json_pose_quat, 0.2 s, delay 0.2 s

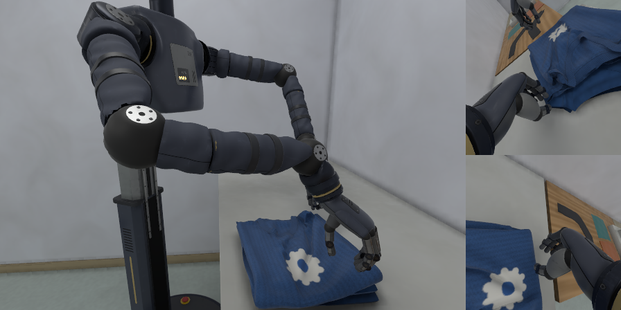R 590 -177 127, -10 1 -99, 99 -5 -10, 34, tips 15 22 124, 21 72 126, 4 71 126, -13 72 121, -27 74 109. L 506 142 87, 0 -1 -100, -50 87 -2, 15, tips 15 -32 124, 21 -61 125, 4 -62 126, -13 -62 122, -28 -65 109. Base. Camera 541 -675 447, -36 90 -23, 93 37 -2
{"right": {"position": [0.590, -0.177, 0.127], "rotation": [0.038, -0.724, -0.688, 0.033], "gripper": 0.034, "thumb": [0.015, 0.022, 0.124], "index": [0.021, 0.072, 0.126], "middle": [0.004, 0.071, 0.126], "ring": [-0.013, 0.072, 0.121], "little": [-0.027, 0.074, 0.109]}, "left": {"position": [0.506, 0.142, 0.087], "rotation": [0.000, -0.259, 0.966, -0.008], "gripper": 0.015, "thumb": [0.015, -0.032, 0.124], "index": [0.021, -0.061, 0.125], "middle": [0.004, -0.062, 0.126], "ring": [-0.013, -0.062, 0.122], "little": [-0.028, -0.065, 0.109]}, "base": [0.000, 0.000, 0.000]}

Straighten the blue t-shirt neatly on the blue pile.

{"right": {"position": [0.605, -0.168, 0.124], "rotation": [0.063, -0.800, -0.596, 0.038]}, "left": {"middle": [0.004, -0.062, 0.125]}}
